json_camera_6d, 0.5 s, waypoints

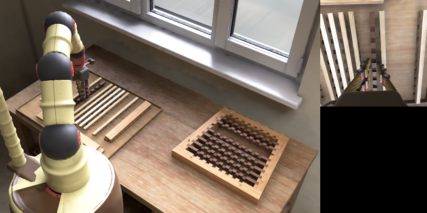R -390 -59 2043, 0 73 68, -78 -43 46, 21. Base. Camera 1388, 0 -73 -68
{"arm": {"position": [-0.390, -0.059, 2.043], "rotation": [-0.631, 0.529, -0.567, -0.776, -0.434, 0.458], "gripper": 0.021}, "base": [0.000, 0.000, 0.000]}

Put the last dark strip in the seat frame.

{"arm": {"position": [-0.390, -0.057, 2.045], "rotation": [-0.631, 0.530, -0.567, -0.776, -0.434, 0.458], "gripper": 0.021}, "base": [0.000, 0.000, 0.000]}
